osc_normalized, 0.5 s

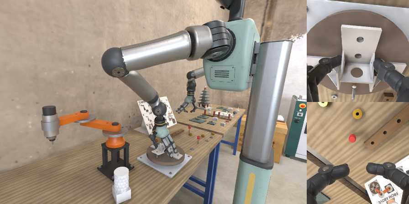R 393 -325 181, 0 0 -100, 63 78 0, 22, tips 0 -21 129, 23 101 130, 0 19 131, -23 102 129. L 305 186 87, 0 -14 -99, 100 2 0, 41, tips 0 30 144, 23 -81 144, 0 -29 146, -23 -78 145. Base. Camera -129 801 496, 62 -76 -19, -77 -64 4

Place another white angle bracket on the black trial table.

[0.001, 0.000, 0.000, 0.000, 0.000, 0.000, 0.64, 0.000, 0.000, 0.000, 0.000, 0.000, 0.000, 0.000, 0.000, 0.000, 0.000, 0.000, 0.000, 0.004, -0.004, -0.072, 0.000, 0.000, 0.000, 0.58, 0.000, 0.000, 0.000, 0.000, 0.000, 0.000, 0.000, 0.000, 0.000, 0.000, 0.000, 0.000, 0.000, 0.000, 0.000]
